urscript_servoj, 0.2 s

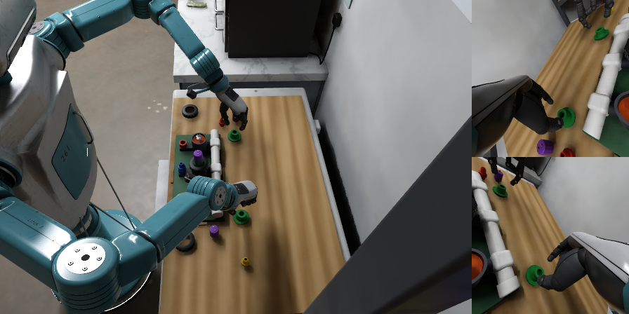R joints 108 39 -114 94 -106 38 -144, 594 -147 79, 2 1 -100, 86 51 2, 22, tips 15 21 124, 15 72 125, 7 43 69. L joints 111 39 -118 95 74 -36 39, 592 153 80, 2 -1 -100, -87 49 -3, 21, tips 15 -22 124, 15 -73 125, 6 -43 70. Torso joints 278. Base. Camera 526 -589 900, 6 60 -80, 100 -6 3
servoj([1.8848, 0.6764, -1.9858, 1.6410, -1.8567, 0.6587, -2.5164]) # right
rq_move(198) # right
set_thumb([0.015, 0.021, 0.124]) # right
set_index([0.015, 0.072, 0.125]) # right
set_middle([0.007, 0.043, 0.069]) # right
servoj([1.9395, 0.6782, -2.0622, 1.6618, 1.2844, -0.6209, 0.6783]) # left
rq_move(199) # left
set_thumb([0.015, -0.022, 0.124]) # left
set_index([0.015, -0.073, 0.125]) # left
set_middle([0.006, -0.043, 0.070]) # left
set_torso([0.278])
set_base([0.000, 0.000, 0.0000])

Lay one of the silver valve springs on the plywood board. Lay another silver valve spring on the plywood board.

servoj([1.9864, 0.7080, -1.9871, 1.7811, -1.8603, 0.7353, -2.4229]) # right
rq_move(196) # right
set_middle([0.006, 0.044, 0.073]) # right
servoj([2.0345, 0.7100, -2.0503, 1.7999, 1.2775, -0.7046, 0.7650]) # left
rq_move(197) # left
set_thumb([0.015, -0.021, 0.124]) # left
set_middle([0.006, -0.043, 0.073]) # left
set_base([0.000, 0.000, 0.0002])
